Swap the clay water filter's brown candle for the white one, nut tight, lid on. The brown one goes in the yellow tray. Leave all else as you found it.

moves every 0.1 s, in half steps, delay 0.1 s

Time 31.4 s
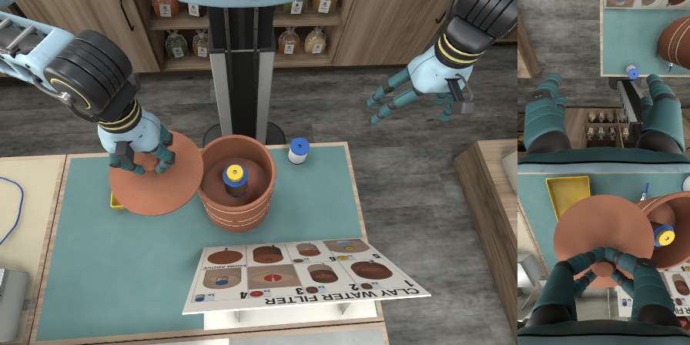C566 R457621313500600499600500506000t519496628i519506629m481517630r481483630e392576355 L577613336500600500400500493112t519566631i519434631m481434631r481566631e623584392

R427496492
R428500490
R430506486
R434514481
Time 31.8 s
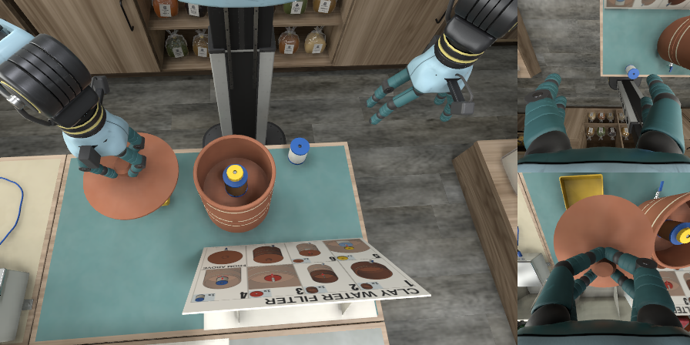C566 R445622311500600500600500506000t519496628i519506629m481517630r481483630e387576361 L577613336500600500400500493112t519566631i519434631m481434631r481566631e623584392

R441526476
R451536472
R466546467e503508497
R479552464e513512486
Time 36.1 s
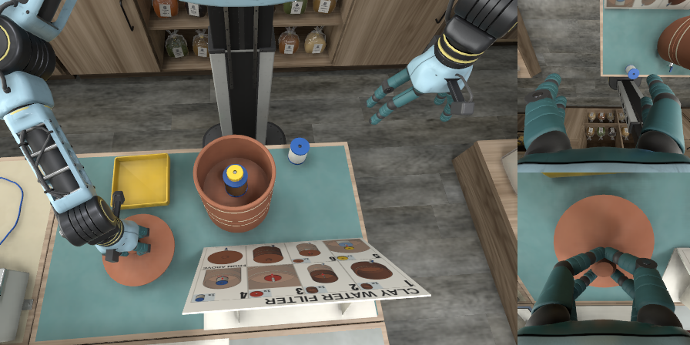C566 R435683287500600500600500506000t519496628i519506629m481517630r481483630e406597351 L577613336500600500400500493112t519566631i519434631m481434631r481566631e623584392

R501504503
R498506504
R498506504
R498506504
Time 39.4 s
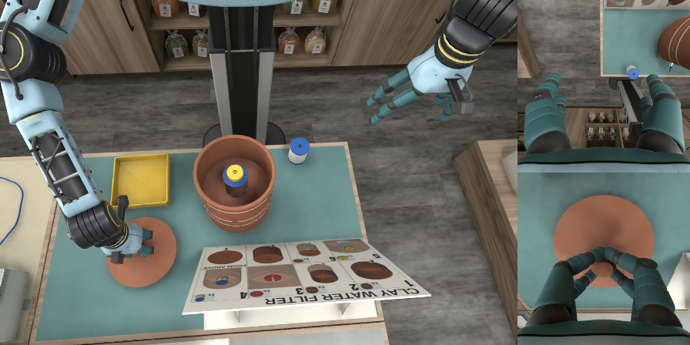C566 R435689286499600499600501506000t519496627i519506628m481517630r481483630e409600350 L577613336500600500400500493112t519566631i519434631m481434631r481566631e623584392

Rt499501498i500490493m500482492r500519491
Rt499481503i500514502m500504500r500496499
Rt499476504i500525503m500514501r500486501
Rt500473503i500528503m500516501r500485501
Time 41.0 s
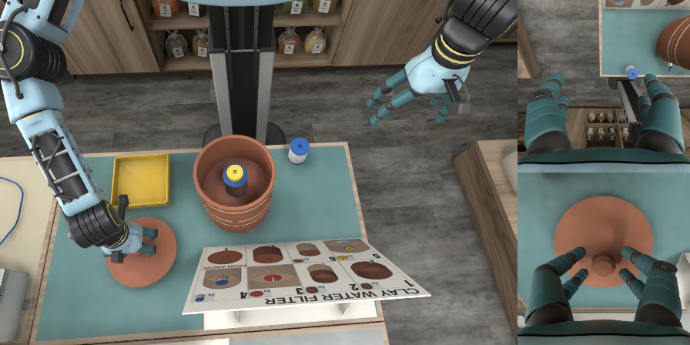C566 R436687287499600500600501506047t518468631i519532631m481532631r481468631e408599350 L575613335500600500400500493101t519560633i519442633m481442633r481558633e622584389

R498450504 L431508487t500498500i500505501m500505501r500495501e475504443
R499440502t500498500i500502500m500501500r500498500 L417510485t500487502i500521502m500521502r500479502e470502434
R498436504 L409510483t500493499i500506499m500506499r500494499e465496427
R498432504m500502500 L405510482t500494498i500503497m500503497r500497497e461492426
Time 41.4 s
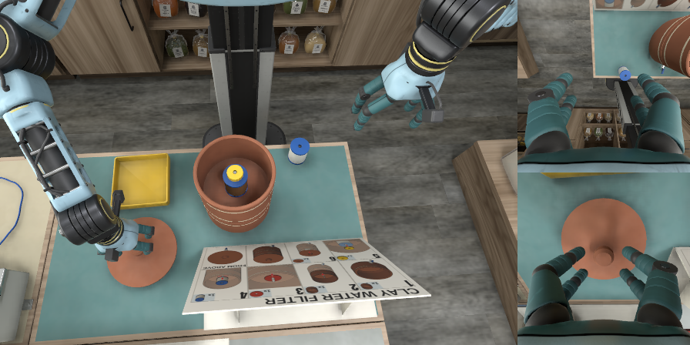C566 R435679287499600499600501506050t518467631i519533631m481532631r481467631e404596351 L563615333500600500400500493078t519549633i519455634m481455634r481545634e617585380

R499432508t500499500 L405510482t500495498i500502497m500502497r500498497e458482427
R501432513t500499500i500502500m500502500r500498500 L405510482t500498499i500502499m500502499r500498499e454476427
R501434518t500499500 L405510482t500486500i500520499m500520499r500480499e452472430
R501436522t500498500m500502500 L405510482t500491500i500509500m500509500r500491500e449472433
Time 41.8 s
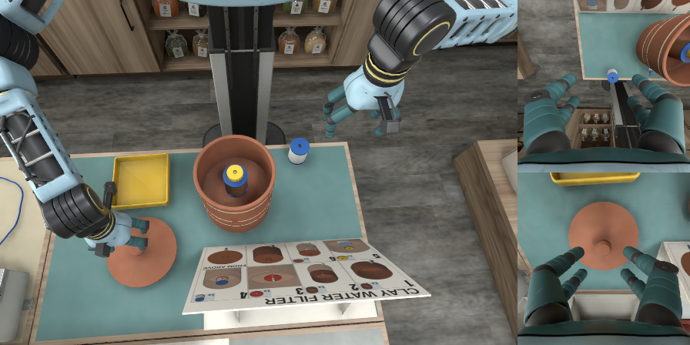C566 R435669288499600499600501506052t518466631i519534631m481534631r481466631e400591353 L548617329500600501400501493068t519543631i519459631m481459631r481541631e610582368

R503436528 L405510482t500488500i500511500m500511500r500489500e440476434
R503438532i500502500m500502500r500498500 L407510483t500495500i500505500m500505500r500495500
R504440535t500499500 L407512483t500495500i500505500m500505500r500495500
R505440537t500499500 L408512481t500496499i500506499m500506499r500494499e430484445
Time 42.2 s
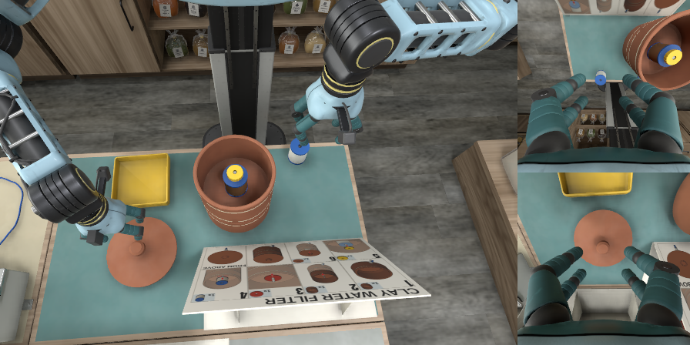C566 R436659292499600499600501506055t518464631i519536631m481536631r481464631e395587355 L533618326501600501400501493047t519532631i519469631m481469631r481531631e600579358

R506442540t500499500m500501500 L408512481t500487497i500518495m500518495r500482495e426486450
R506444540t500498500i500502500m500502500r500498500 L408510481t500496500i500506499m500506499r500494499e425486453
R506444540 L407510483t500502501i500496501m500496501r500504501
R504444541t500498500m500502500r500498500 L407510483
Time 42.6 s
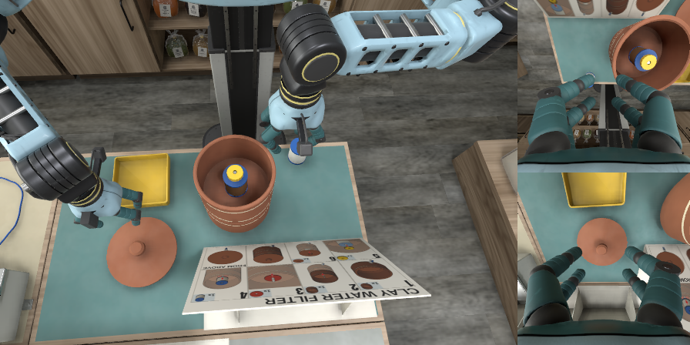C566 R436650298499600499600501506059t518462631i519537631m481537631r481463631e390584359 L519620322501600501400501493032t519526631i519478630m481478630r481522630e588577350

R505444542 L407512483
R505444542i500502500m500502500 L409516483
R506444540t500499500m500501500r500499500 L415532484
R507444538m500501500r500498500 L428546485
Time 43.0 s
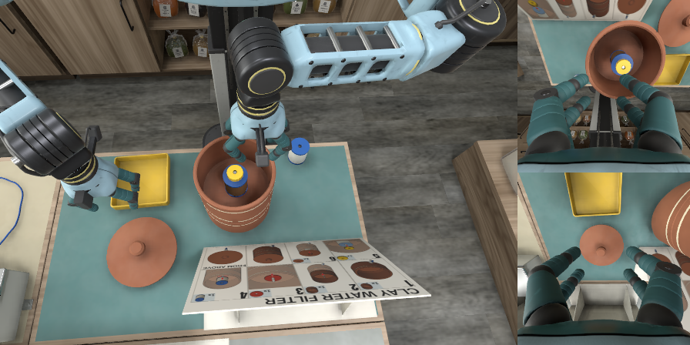C566 R437641304499600499600501506061t518461631i519539631m481539631r481462631e387581362 L504623319501600501400501493041t519529631i519472631m481472631r481528631e575577345

R506450536t500499500 L449556491
R506456531r500499500 L469560495
R504464526 L485554500
R506472520 L495544502
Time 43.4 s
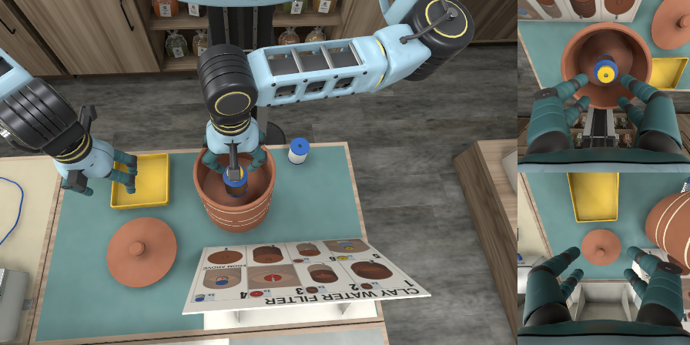C566 R437634309500600499600500506062t518461631i519539631m481539631r481460631e385579364 L497632318501600501400501493041t519529631i519472631m481472631r481528631e569581344

hold
R503490508 L501514503
hold
hold
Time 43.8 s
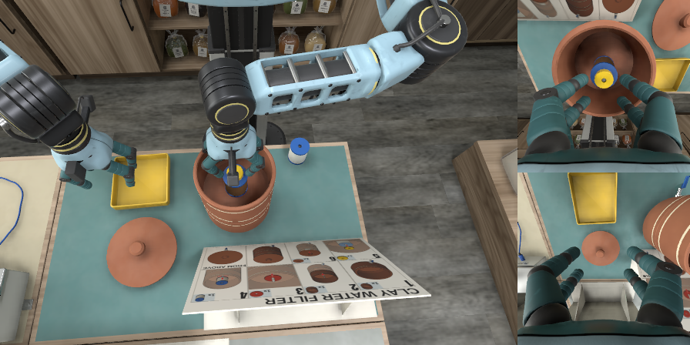C566 R438632310500600500600501506063t518461631i519539631m481539631r481460631e384578365 L497636318500600500400500493041t519529631i519472631m481472631r481528631e568583344

hold
L503498503
hold
hold
L503498503
R504500502 L505496504
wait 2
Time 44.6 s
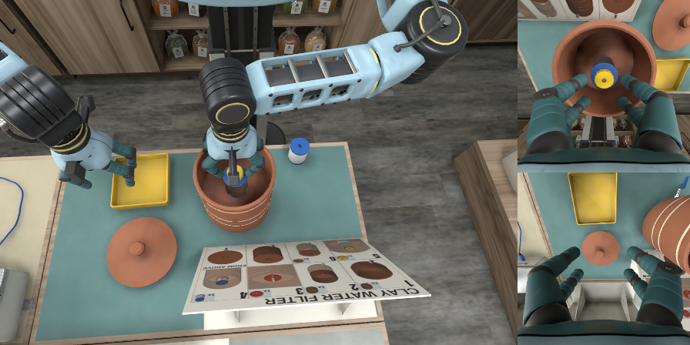C566 R438632310500600500600500506063t518461631i519539631m481539631r481460631e384578365 L497635318500600500400500493041t519529631i519472631m481472631r481528631e569583344

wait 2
L501506503t500499500
L502512501i500501500m500501500r500499500
L502518501t500496499i500507499m500507499r500493499
L502524501t500497500i500503500m500503500r500497500
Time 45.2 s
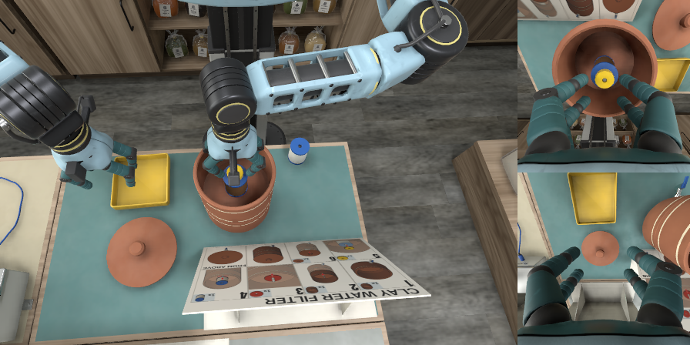C566 R438632310500600500600500506063t518461631i519539631m481539631r481460631e384578365 L497636318500600500400500493040t519528631i519472631m481472631r481528631e569583344

L502526501t500496499i500505499m500505499r500495499
L502528501t500499500i500500501m500500501r500500501
L502528501t500498500i500505499m500505499r500495499
L502528501t500501500i500499500m500499500r500501500
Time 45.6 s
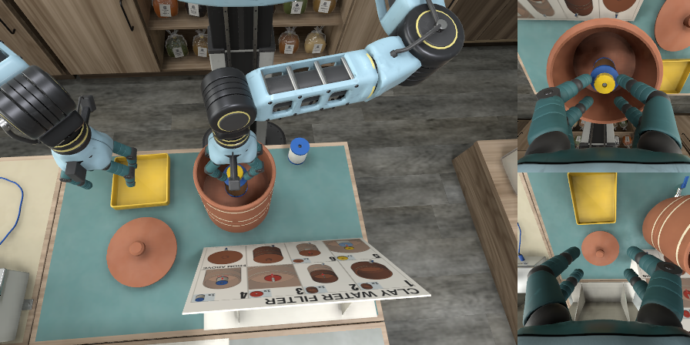C566 R438632310500600500600500506063t518461631i519539631m481539631r481460631e384578365 L497641317500600500400500493032t519524630i519476631m481476631r481524631e568585345

L502526501t500497500i500505499m500505499r500495499
L502522501t500500501i500498501m500498501r500502501
L501514503
hold
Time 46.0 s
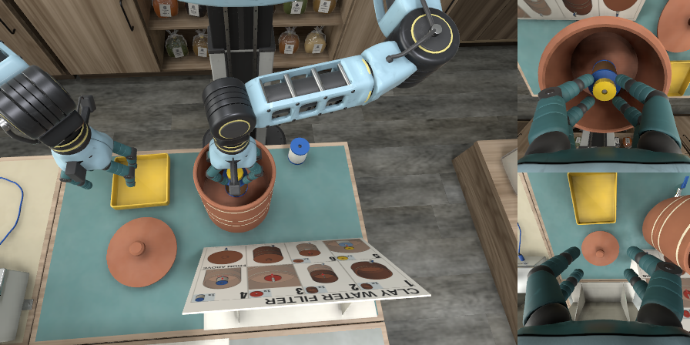C566 R438632310500600500600500506063t518461631i519539631m481539631r481460631e384578365 L497645317500600500400500493029t519523631i519478631m481478631r481522631e568587345

Li500499500m500499500r500501500
Lt500494500i500506500m500506500r500494500
Li500506500m500506500r500494500
Lt500494500i500506500m500506500r500494500
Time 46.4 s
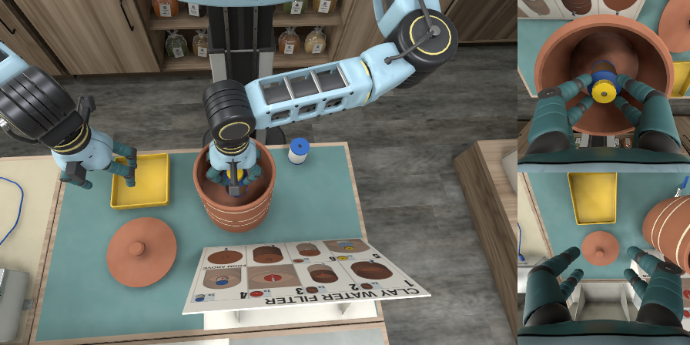C566 R438632310500600500600500506063t518461631i519539631m481539631r481460631e384578365 L497646317500600500400500493026t519521631i519479631m481479631r481521631e568587345

Lt500494500i500506500m500506500r500494500
Lt500494500i500506500m500506500r500494500
Lt500494500i500506500m500506500r500494500
Li500506500m500501500r500500499
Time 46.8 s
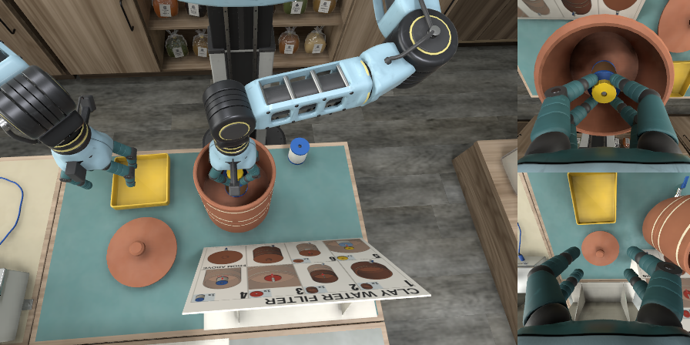C566 R438632310500600500600500506063t518461631i519539631m481539631r481460631e384578365 L497645317500600500400500493012t519514632i519486631m481485632r481516632e568587345

Lt500498499i500502499m500504499r500496499
Lt500494497i500508496m500510496r500490496
Lt500491496i500512494m500515494r500485494
Lm500513494
Lr500487495
Lm500512495
hold
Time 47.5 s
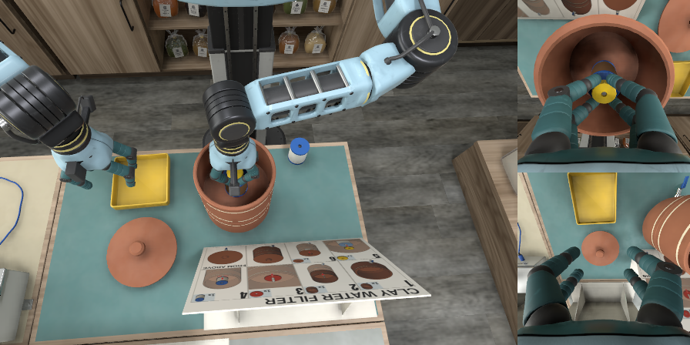C566 R438632310500600500600500506063t518461631i519539631m481539631r481460631e384578365 L497646317500600500400500493005t519510630i519489630m481487631r481514631e568587345

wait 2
Lt499490496i500516493m500518492r500481492
Lt499486493i500522489m500524488r500475488
L503498503500498500500i500522488m500525487r500474487
L502496505500494500500
L502496505500486500500
L500496504500478500500
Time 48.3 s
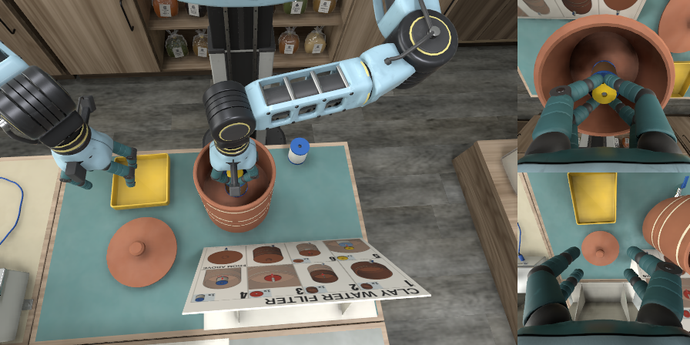C566 R438632310500600500600500506063t518461631i519539631m481539631r481460631e384578365 L497646317500600501400500492000t519507629i519492630m481488631r481514631e568587345

L500496504498468499500t499487493i500523487m500527485r500472485
L500496504498460499500t499488494i500521488m500525486r500473486
L500498504498450499500t499487493i500522487m500527485r500472485
L500498504499442502500t499485492i500525484m500530482r500469482
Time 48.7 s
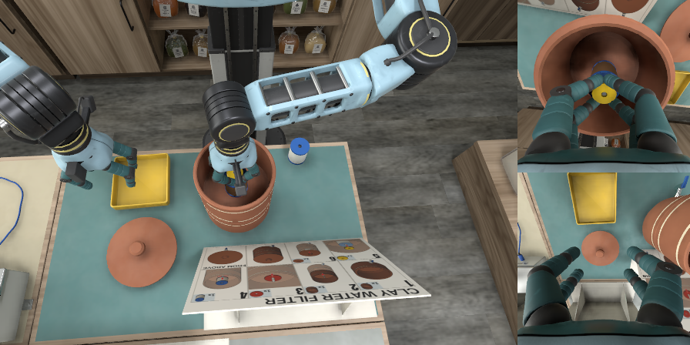C566 R438632310500600500600500506063t518461631i519539631m481539631r481460631e384578365 L497646317500600501403500475000t519507629i519492629m481488631r481513631e568587345

L500496504499436502500t499484490i500528481m500533479r500466479
L500496504500436500500
L500496504498442499500t499485491i500527482
L501496503498452499500m500532480
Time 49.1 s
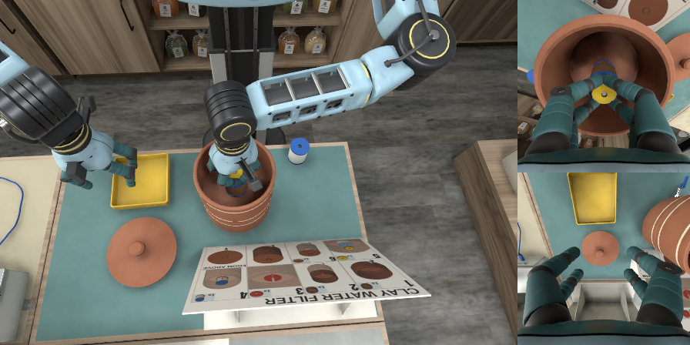C566 R438632310500600500600501506063t518461631i519539631m481539631r481460631e384578365 L497646317500600501417500444000t520505628i519493629m481488631r481513631e568589346

hold
L501496503500484500500
hold
hold
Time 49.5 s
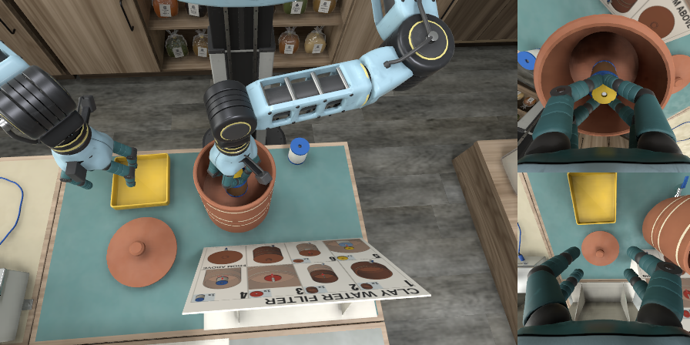C566 R438632310500600500600500506063t518461631i519539631m481539631r481460631e384578365 L497646317500600500427500431000t520505628i519493629m481488631r481513631e568589346

hold
L501496503498480499500t499487493i500525484m500530482r500468481
L500496504498458499500t499489494i500522486m500527484r500471484
L501496503498428499500t499490495i500520488m500525486r500474486
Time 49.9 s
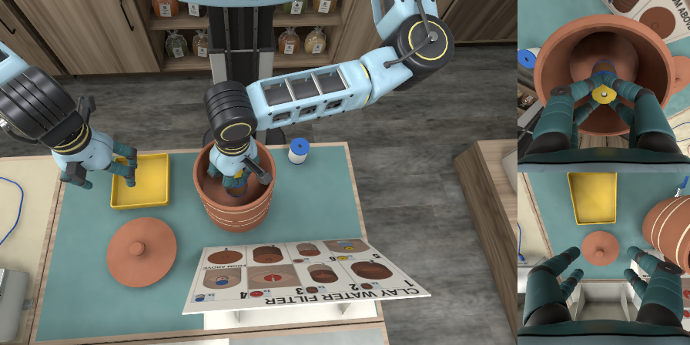C566 R438632310500600500600500506063t518461631i519539631m481539631r481460631e384578365 L497646317500600501431500428000t520505628i519493629m481488631r481513631e568589346

L501496503498404499500t499491496i500518490m500524488r500475488
L501496503500388500500t499492496m500522488r500477488
L499496502501380498500t499493496i500516491m500521489r500477489
L499496502501378498500m500521490r500478490
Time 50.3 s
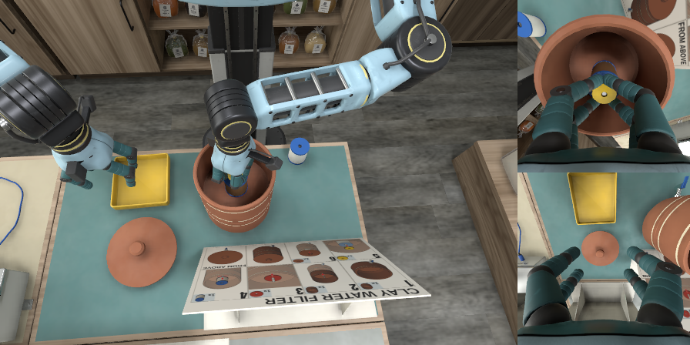C566 R438632310500600500600500506063t518461631i519539631m481539631r481460631e384578365 L497646318499600500474500404000t520506628i519492629m481488631r481514631e568591347

L499496502501376498500t499493497i500516492e490520507
L502496501500376500500i500515492m500520490r500479490
L502496501500376500500
L502496501500376500500
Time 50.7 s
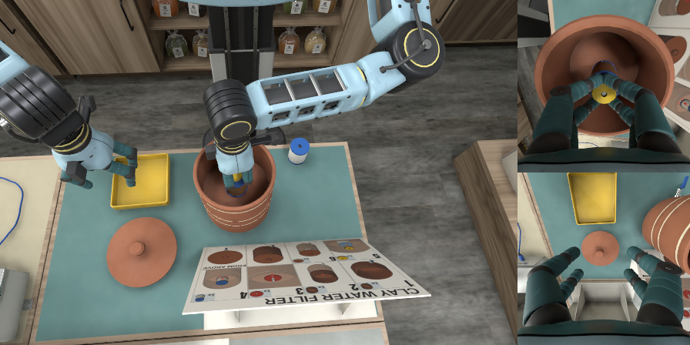C566 R438632310500600500600500506063t518461631i519539631m481539631r481460631e384578365 L497646318499600500539501408000t520506629i519492630m481487631r481514631e567595348

L502498501501374498500t499494497
L502498501501374498500m500520491
L503498499501378498500
L503498499500394500500
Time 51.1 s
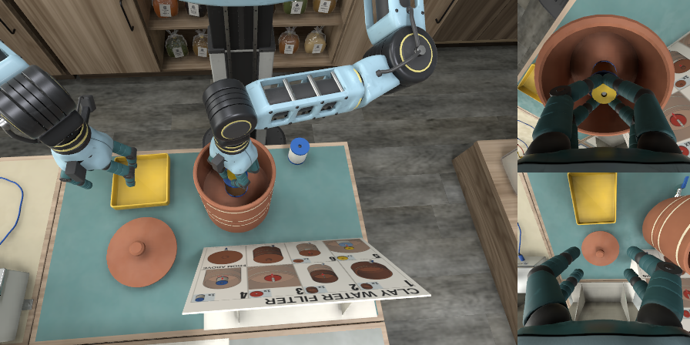C566 R438632310500600500600500506063t518461631i519539631m481539631r481460631e384578365 L496646318500600500588500452000t520506629i519492630m481487631r481514631e566598349

L503498499500416500500
L503498499500446500500
hold
hold
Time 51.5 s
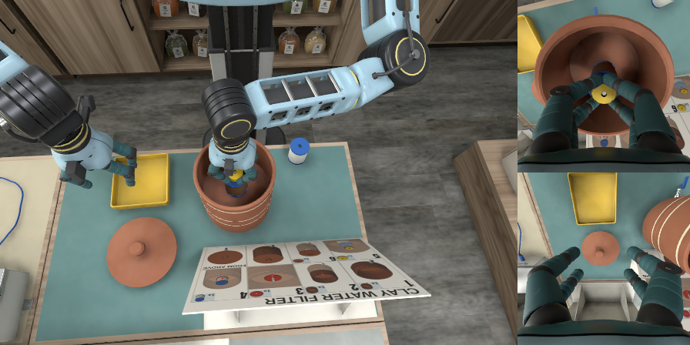C566 R438632310500600500600500506063t518461631i519539631m481539631r481460631e384578364 L496646318500600500600500494000t520506629i519492630m481487631r481514631e565600350

L504498500
hold
hold
hold
L504500502
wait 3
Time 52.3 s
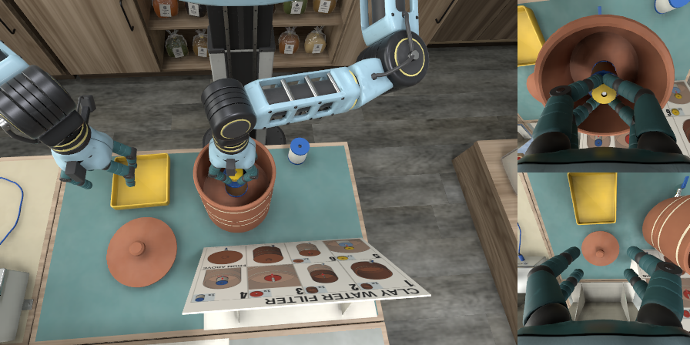C566 R438632310500600500600500506063t518461631i519539631m481539631r481460631e384578364 L496646318500600500600500497000t520506629i519492630m481487631r481514631e566600350

L501498503500500500500
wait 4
Lt499496498i500512494m500517492r500482492
Lt499503500i500502498m500507496r500492496
L504500502t499512502i500491501m500495499r500503499
Lt499514502i500487501m500491500r500507499
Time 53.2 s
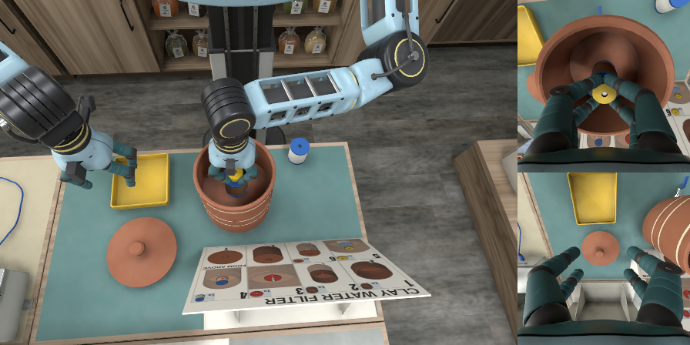C566 R438632310500600500600500506063t518461631i519539631m481539631r481460631e384578365 L496646318500600500600500497003t520510629i519490629m481486630r481516631e565600350

Lt499514502i500486502m500491501r500507500
hold
Lt500502500i500497500m500498500r500502500
Lt500499500
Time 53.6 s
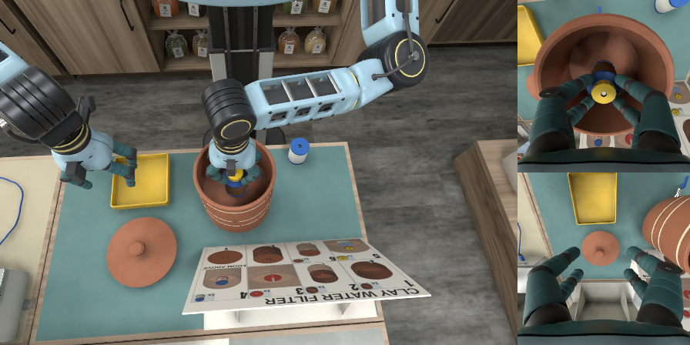C566 R438632310500600500600500506063t518461631i519539631m481539631r481460631e384578365 L496646318500600500600500497029t519523631i519478631m481478631r481522631e566600350

L501498503500512500500i500501500
L502496501500532500500
L503496499500564500500
L504496500500596500500
L504498502500620500500
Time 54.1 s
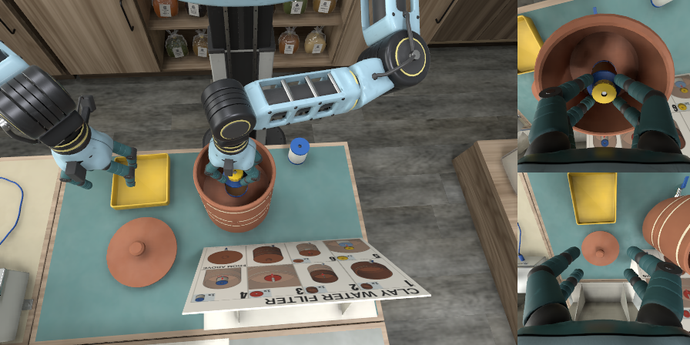C566 R438632310500600500600500506063t518461631i519539631m481539631r481460631e384578365 L496646317500600500597500477027t519521631i519478631m481479631r481522631e566598349

L503498503500634500500
L501498503500640500500
L501498503500642500500
L502498501500642500500
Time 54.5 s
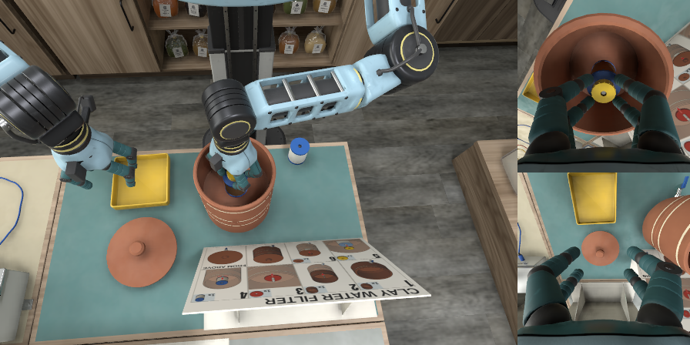C566 R438632310500600500600500506063t518461631i519539631m481539631r481460631e384578365 L496645317500600500558500419027t519521631i519479631m481479631r481522631e567594347

L504498502500642500500
L504498502499644502500
L504498502499644502500
L503498503500644500500
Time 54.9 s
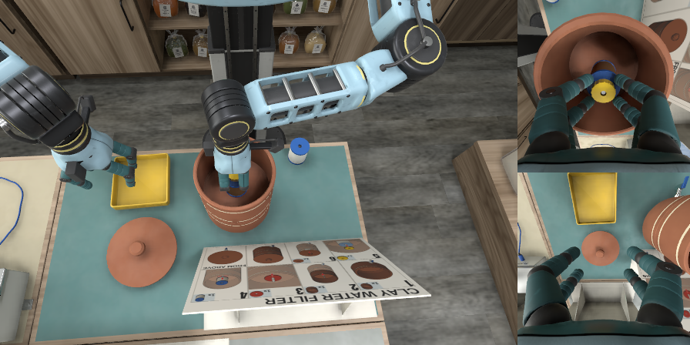C566 R438632310500600500600500506063t518461631i519539631m481539631r481460631e384578365 L496645317500600500484500401027t519521631i519479631m481479631r481522631e568590346

L503498503500642500500
L503498503500642500500
L501498503499642502500
L501498503499642502500
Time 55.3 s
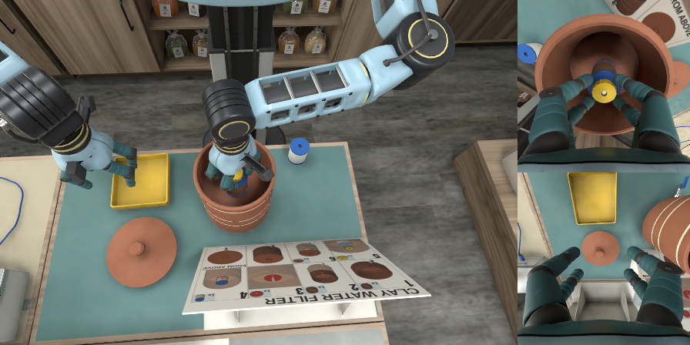C566 R438632310500600500600500506063t518461631i519539631m481539631r481460631e384578365 L497645317500600500420500441027t519521631i519479631m481479631r481522631e568587345

L504500502500642500500
L504498502500642500500
L503498503500642500500
L501498503500644500500
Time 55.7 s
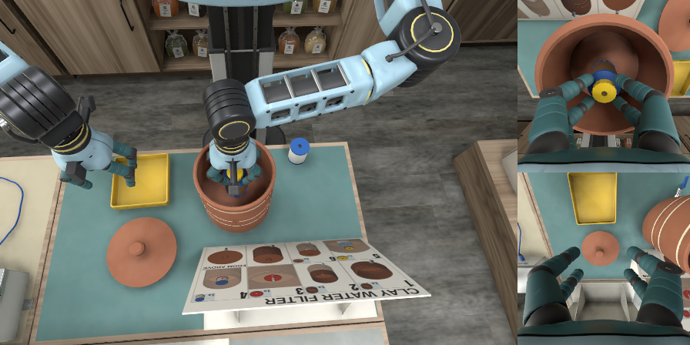C566 R438632310500600500600500506063t518461631i519539631m481539631r481460631e384578365 L497645317500600500401500514027t519521631i519479631m481479631r481522631e568585345

L501498503500644500500
L501500503500644500500
L502500501500642500500
L504500502501642503500
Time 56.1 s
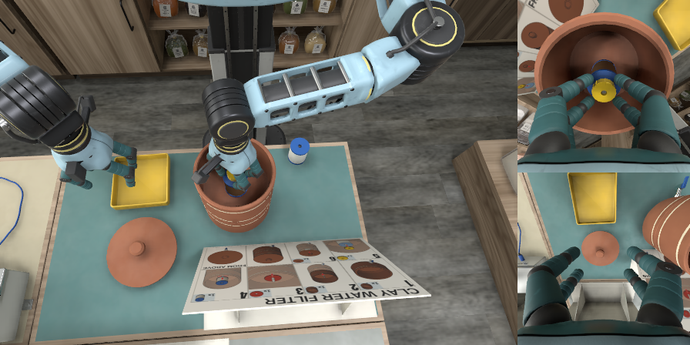C566 R438632310500600500600500506063t518461631i519539631m481539631r481460631e384578365 L497645317500600500440500580027t519521631i519479631m481479631r481522631e568582344

L501498503502642501500
L503498503502642501500
L503498503500642500500
L503498503500632500500
